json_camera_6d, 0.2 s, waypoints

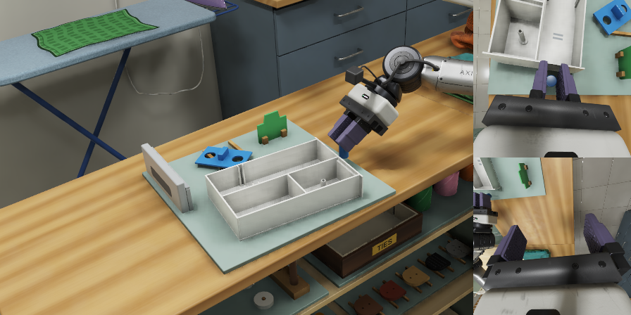R 36 -354 1216, 7 92 38, -53 -29 80, 94. L 200 -35 1090, -66 75 8, -40 -45 80, 18. Base. Camera 640, -11 -84 -53
{"right": {"position": [0.036, -0.354, 1.216], "rotation": [-0.848, 0.255, -0.464, -0.525, -0.295, 0.798], "gripper": 0.094}, "left": {"position": [0.200, -0.035, 1.090], "rotation": [-0.634, -0.493, -0.596, -0.404, -0.446, 0.799], "gripper": 0.018}, "base": [0.000, 0.000, 0.000]}

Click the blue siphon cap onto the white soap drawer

{"right": {"position": [0.035, -0.354, 1.215], "rotation": [-0.848, 0.255, -0.464, -0.525, -0.295, 0.798], "gripper": 0.094}, "left": {"position": [0.184, -0.049, 1.054], "rotation": [-0.633, -0.493, -0.596, -0.404, -0.446, 0.799], "gripper": 0.000}, "base": [0.000, 0.000, 0.000]}
